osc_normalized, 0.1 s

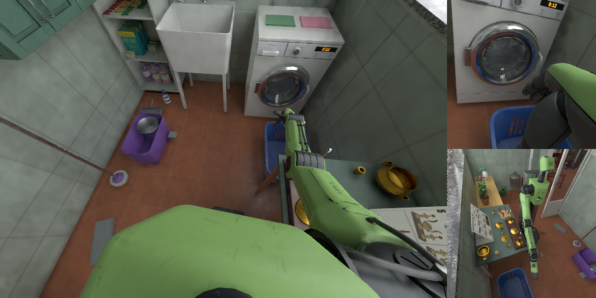R 732 -202 14, 24 25 -94, 88 -46 10, 96, tips 15 -12 123, 21 106 124, 4 107 125, -12 107 122. Base. Camera 114 12 705, 47 9 -88, 18 -98 0

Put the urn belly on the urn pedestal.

[0.000, 0.000, -0.047, 0.000, 0.000, 0.000, -1.00, 0.000, 0.000, 0.000, 0.000, 0.000, 0.000, 0.000, 0.000, 0.000, 0.000, 0.000, 0.000, 0.000, 0.000, 0.000]
